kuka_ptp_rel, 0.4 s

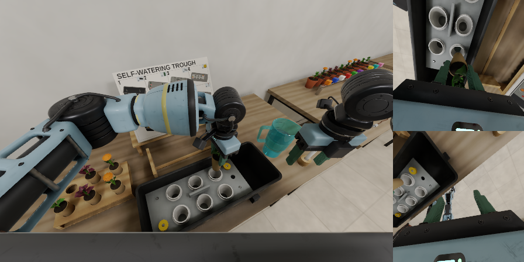R joints 116 70 -94 129 98 -93 60, 350 -303 1073, 1 0 -100, 0 -100 0, 69. L joints 100 2 -88 89 -94 91 22, 406 -73 1008, 0 0 -100, 91 42 0, 40. Torso joints 490. Base. Head 0 46. Camera 130 0 1415, 70 0 -72, 0 -100 0

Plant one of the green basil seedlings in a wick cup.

L: PTP_REL {A1 -1.12, A2 -0.05, A3 -1.00, A4 -0.30, A5 -1.10, A6 -1.08, A7 -0.18}
L: GRIP(33.9)
